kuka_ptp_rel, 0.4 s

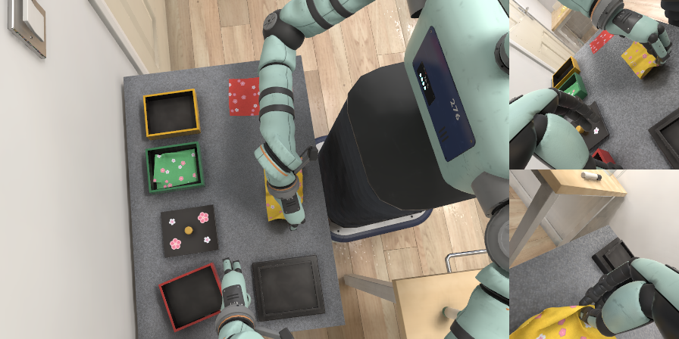R joints 50 18 -59 101 76 -77 5, 352 99 29, 1 0 -100, -6 100 0, 0, tips 12 37 103, 18 46 105, 3 44 104. L joints 51 61 -40 94 125 -84 -31, 498 217 120, 0 0 -100, -4 100 0, 52, tips 12 -7 104, 18 -72 105, 3 -72 105. Torso joints 211. Base. Camera 440 169 918, -3 -21 -98, -97 23 -2

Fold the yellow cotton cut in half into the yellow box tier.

R: PTP_REL {A1 4.05, A2 -1.09, A3 -0.76, A4 -5.81, A5 12.14, A6 -1.50, A7 -15.67}
L: GRIP(52.4)
